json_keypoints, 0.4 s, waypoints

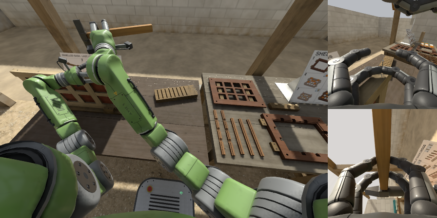R 593 298 1211, 91 42 2, 1 2 -100, 19, tips 18 -15 146, 18 20 146, -18 18 146, -18 -13 145. L 569 360 1061, 57 -82 -1, -82 -57 7, 48, tips 18 33 140, 18 -31 141, -18 -6 130, -18 5 130. Base. Head 6 53. Camera 108 11 1395, 60 6 -80, 10 -99 0
{"right": {"points": [483.8, 247.5, 1208.8, 592.5, 297.3, 1230.7, 593.1, 298.0, 1191.8], "thumb": [18.4, -15.2, 145.9], "index": [18.4, 19.8, 145.9], "middle": [-18.4, 18.4, 145.9], "ring": [-18.4, -13.3, 145.2]}, "left": {"points": [500.3, 458.7, 1061.9, 540.5, 340.6, 1063.6, 596.7, 379.5, 1059.0], "thumb": [18.4, 33.5, 139.8], "index": [18.4, -31.0, 141.4], "middle": [-18.4, -6.5, 130.3], "ring": [-18.4, 5.5, 130.4]}, "base": [0.0, 0.0, 0.000], "head": [0.101, 0.920]}

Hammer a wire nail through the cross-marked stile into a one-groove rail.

{"right": {"points": [483.5, 247.8, 1208.6, 592.3, 297.7, 1223.5, 592.7, 298.2, 1198.8], "thumb": [18.5, 16.5, 127.6], "index": [18.4, -25.0, 118.5], "middle": [-18.4, -26.5, 116.0], "ring": [-18.4, 26.7, 119.2]}, "left": {"points": [500.3, 458.7, 1058.3, 540.7, 340.6, 1059.6, 596.6, 379.4, 1055.0], "thumb": [18.4, 32.4, 139.2], "index": [18.4, -31.3, 141.5], "middle": [-18.4, -5.1, 129.5], "ring": [-18.4, 2.3, 129.1]}, "base": [-0.1, -0.6, 0.000]}
